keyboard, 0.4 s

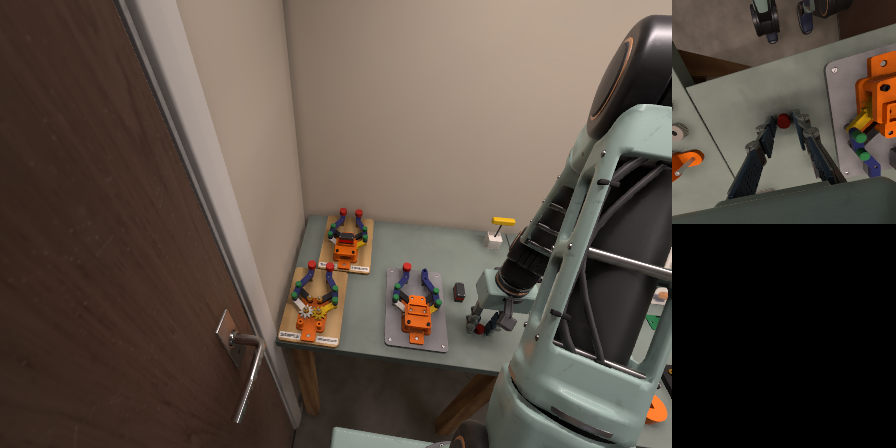R 339 713 345, -1 100 0, -99 0 14, 31. Base. Camera 1536, 0 73 69, 100 0 0

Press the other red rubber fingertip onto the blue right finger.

> r1 x17
